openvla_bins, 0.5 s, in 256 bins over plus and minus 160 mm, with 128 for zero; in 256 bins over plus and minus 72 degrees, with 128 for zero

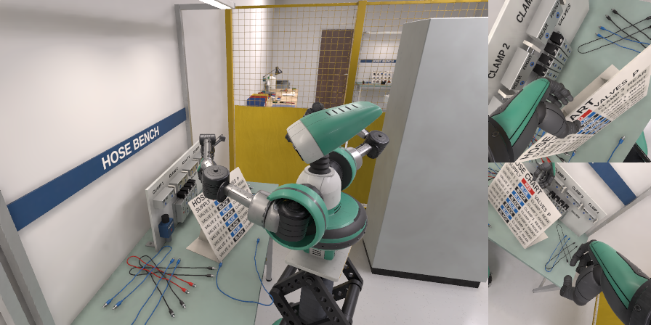R 277 -104 1496, 1 92 40, -99 -4 11, 10, tips 17 29 106, 17 65 108, 6 43 74, -10 40 66, -22 39 60. L -139 88 1337, 44 89 13, 67 -22 -71, 41, tips 15 -18 124, 21 -75 125, 4 -75 125, -12 -76 122, -28 -78 109. Base. Camera 886, -1 -92 -40

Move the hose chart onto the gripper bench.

128 128 128 128 128 128 28 128 128 128 128 128 128 128 128 128 128 128 128 128 128 128 144 161 133 128 128 128 110 128 128 128 128 128 128 128 128 128 128 128 128 128 128 128 128 128 128
